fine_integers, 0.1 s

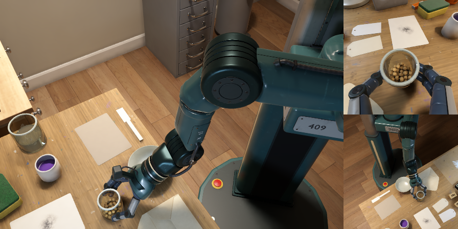R 317 -441 789, 42 -64 -65, -84 -55 0, 48, tips 0 -32 123, 10 30 123, -10 30 123. Camera 593 -241 1494, -62 -14 -77, -21 98 0
31657,-44135,78886,22321,-12022,10300,4802,0,-3245,12257,967,2982,12328,-967,3013,12328

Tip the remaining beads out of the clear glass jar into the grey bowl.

31679,-44130,78880,22324,-12021,10300,3135,0,-1745,11957,967,1881,12128,-967,1913,12128
